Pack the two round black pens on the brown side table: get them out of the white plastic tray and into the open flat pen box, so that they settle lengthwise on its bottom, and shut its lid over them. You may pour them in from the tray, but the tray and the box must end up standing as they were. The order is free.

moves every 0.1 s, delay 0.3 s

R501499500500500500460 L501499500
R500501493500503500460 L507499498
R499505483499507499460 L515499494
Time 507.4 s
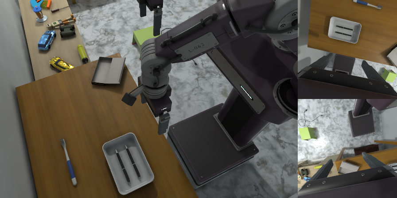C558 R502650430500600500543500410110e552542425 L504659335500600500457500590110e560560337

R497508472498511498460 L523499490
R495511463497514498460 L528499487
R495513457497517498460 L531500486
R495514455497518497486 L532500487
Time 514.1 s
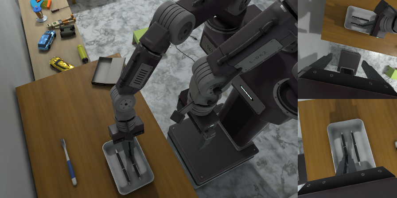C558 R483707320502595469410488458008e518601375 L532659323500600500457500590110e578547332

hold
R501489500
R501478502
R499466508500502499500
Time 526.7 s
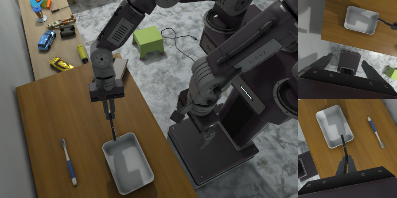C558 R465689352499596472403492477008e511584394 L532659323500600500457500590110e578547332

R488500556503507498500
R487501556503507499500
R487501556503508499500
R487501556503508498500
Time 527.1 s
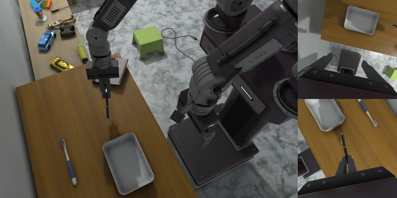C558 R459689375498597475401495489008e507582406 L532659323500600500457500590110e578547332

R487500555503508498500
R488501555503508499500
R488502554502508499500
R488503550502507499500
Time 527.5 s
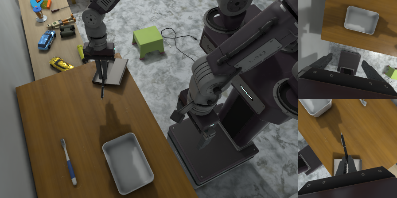C558 R453690399498598478400498500008e504583418 L532659323500600500457500590110e578547332

R491507538502505500500
R495510524502503500500
R499507511
R500502503
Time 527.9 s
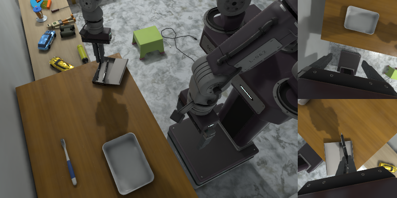C558 R448691422498598481401500511008e502588430 L532659323500600500457500590110e578547332

hold
hold
hold
hold
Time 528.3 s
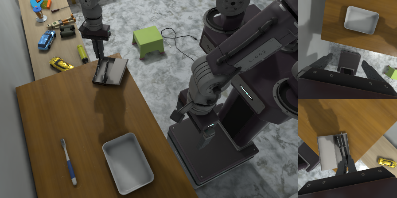C558 R446694428498598482401500513008e501593433 L532659323500600500457500590110e578547332

hold
R501498498
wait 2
R501499500
hold
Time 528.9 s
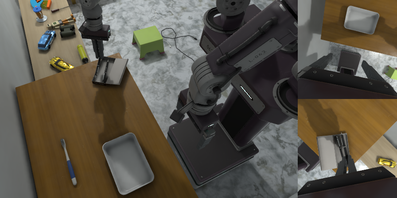C558 R446694428498598482401500513008e501593433 L532659323500600500457500590110e578547332

R503499500500502500500
R506499501500504500500
R508498502500505500500
R508498502500506500500
R507502501500505500500
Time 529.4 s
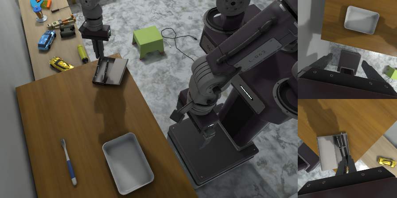C558 R446694428497598482401500515008e501592433 L532659323500600500457500590110e578547332

R504508500
R502512500
R501515500
R500514499
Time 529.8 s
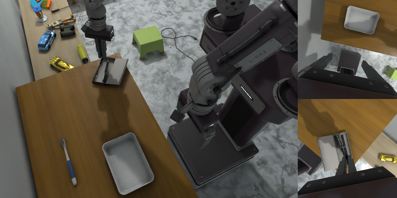C558 R449695429496598483403500522008e502589433 L532659323500600500457500590110e578547332

R500512497499500501500
R500509497497500501500
R500507499496500501500
R500504500496500502500
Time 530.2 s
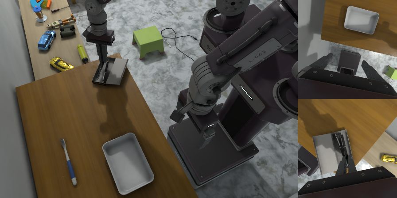C558 R449701429496598482403500522008e501594433 L532659323500600500457500590110e578547332

R501503500
R502501500499500501505
hold
hold
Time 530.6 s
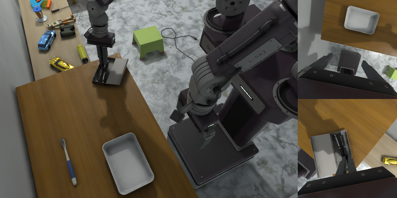C558 R449705428495597477402500522008e501597435 L532659323500600500457500590110e578547332

hold
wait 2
R501489500
R502479500
R508470502496500500500
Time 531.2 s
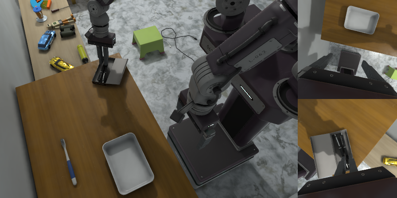C558 R449705428494597477403499522013e501597436 L532659323500600500457500590110e578547332

R517466505492500501500
R530474510488500502500
R541487514486500503487
R546497516485500503500
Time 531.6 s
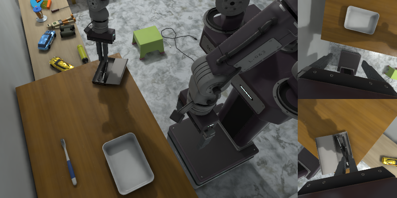C558 R450698429494597475403500522013e502591436 L532659323500600500457500590110e578547332

R546503517485500503500
R542511515485499502500
R535519511486499502500
R522522506490500502500
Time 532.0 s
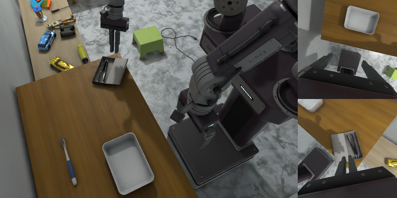C558 R465691434490590457403499523000e510581448 L532659323500600500457500590110e578547332

R511519503494500501500
R505511500497500500500
hold
hold
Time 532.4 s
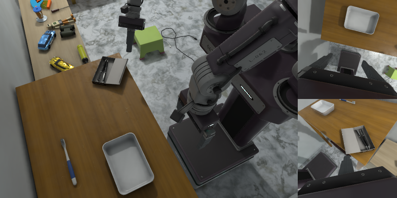C558 R479698439486579441403500522000e514588462 L532659323500600500457500590110e578548332

hold
R499508496500499500500
R498516492
R497514488
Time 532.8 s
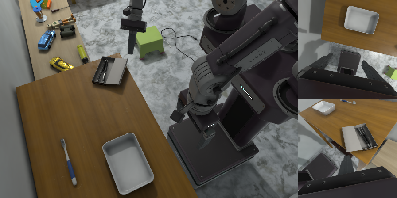C558 R480701440486578439403500523000e514592464 L532659323500600500457500590110e578547332

R497507485501500501500
R498502487
R500498493
R499494498500500500500
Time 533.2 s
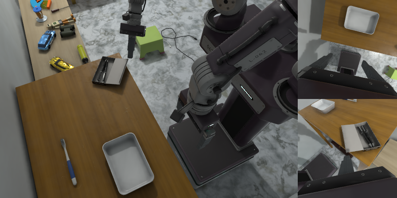C558 R479706437487578438402501521000e512596463 L532659323500600500457500590110e578547332

R498491500
R497489501
R496488501
R495487500
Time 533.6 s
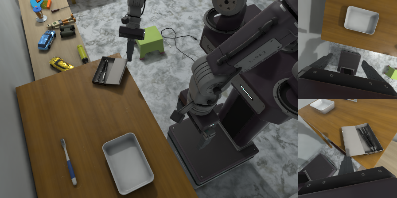C558 R478706433487578439402500521000e510595460 L532659323500600500457500590110e578547332

R493487501
R492489502
R491490502
R491491501
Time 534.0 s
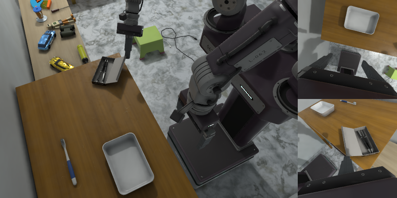C558 R476701434487578439402500521000e511592459 L532659323500600500457500590110e578548332

R490492502
R490494502
R490495502
R491496501
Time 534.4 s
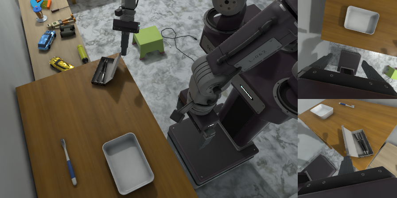C558 R471697435487578439402500521000e511591458 L532659323500600500457500590110e578548332

R491495500
R494486491
R497478482
R495482486
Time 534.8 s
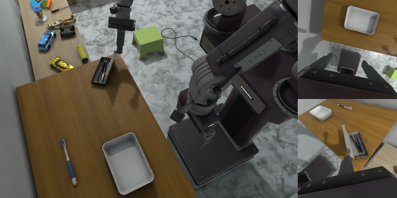C558 R467695435487578439402500521000e510592458 L532659323500600500457500590110e578547332

R490493497
R487500503
R488502503
R489503502
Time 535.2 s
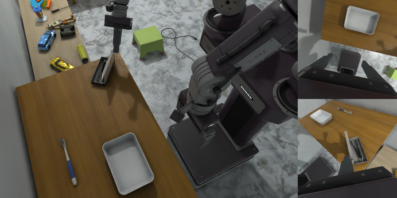C558 R464689431487578439402500521000e510587454 L532659323500600500457500590110e578547332

R490504502
R489505502
R489507502
R490509502
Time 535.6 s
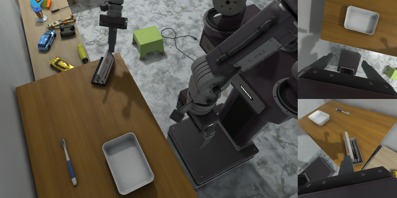C558 R458690432487578439402500521000e508592454 L532659323500600500457500590110e578547332

R491511502
R493512502
R494512501
R496511500
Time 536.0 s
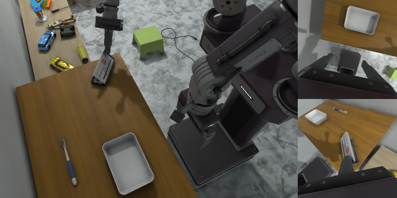C558 R454693433487578439402500521000e506599454 L532659323500600500457500590110e578547332

R498510500
R499507500
R500505500
R500503500
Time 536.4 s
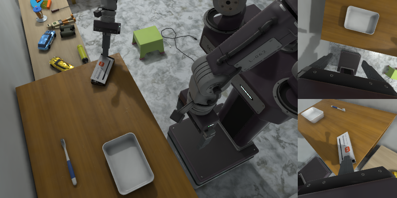C558 R451699434487578439402501521000e505606454 L532659323500600500457500590110e578547332

R501502500
R501501500
hold
hold
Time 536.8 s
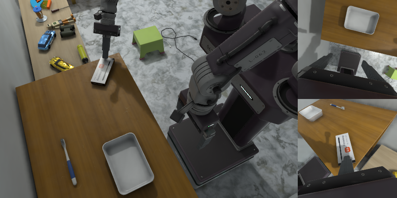C558 R450702434487578439402500521000e505610454 L532659323500600500457500590110e578547332

R501490499
R501479500500500500540
R502467503500500500540
R503459506500500500540
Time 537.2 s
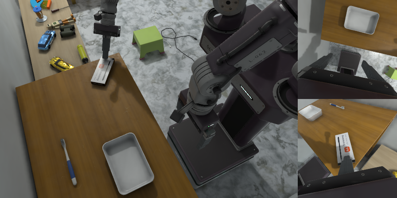C558 R450702434487578439402500521000e505610454 L532659323500600500457500590110e578547332

R504455508500500500540
R504456510500499500540
R503464509
R503475506
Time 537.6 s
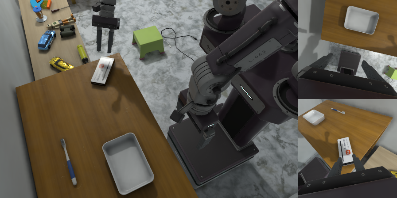C558 R450690435486578439402500522040e506599454 L532659323500600500457500590110e578547332

R502487503
hold
hold
R502499499
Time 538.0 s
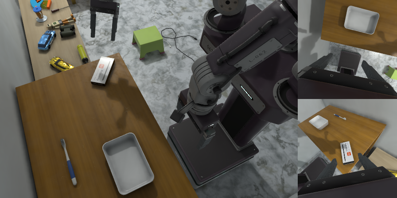C558 R451675439486578439402500521080e509590455 L532659323500600500457500590110e578548332

hold
hold
hold
hold
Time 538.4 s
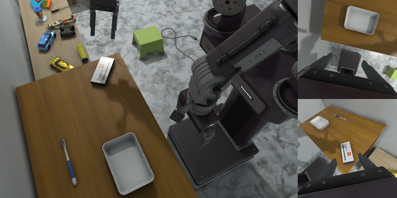C558 R451674439487578439402500521080e509589455 L532659323500600500457500590110e578547332

hold
hold
hold
hold
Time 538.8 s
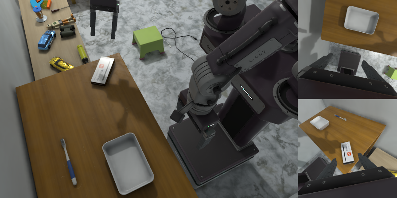C558 R451674439487578439402500521080e509589455 L532659323500600500457500590110e578547332

hold
hold
hold
hold
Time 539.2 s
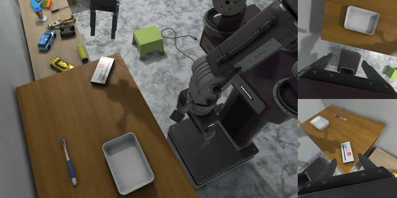C558 R451674439487578439402500521080e509589455 L532659323500600500457500590110e578547332

done
